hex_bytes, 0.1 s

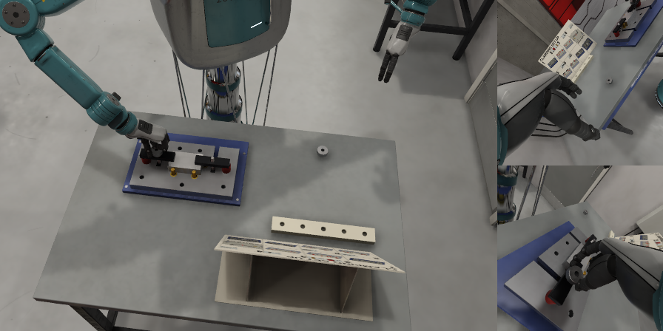R -232 1072 744, 0 100 0, 100 0 -4, 8, tips -1 30 125, 31 63 126, 7 45 71. L 448 921 956, 1 100 0, 41 0 91, 83, tips 15 2 125, 21 -95 126, 4 -96 125. Base. Camera 1180, 3 84 54, 100 -4 0

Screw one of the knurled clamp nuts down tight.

800800800800800800FFF8177F57FC7E480F801800800800800800800800800800246800800800800800800800800800800800800
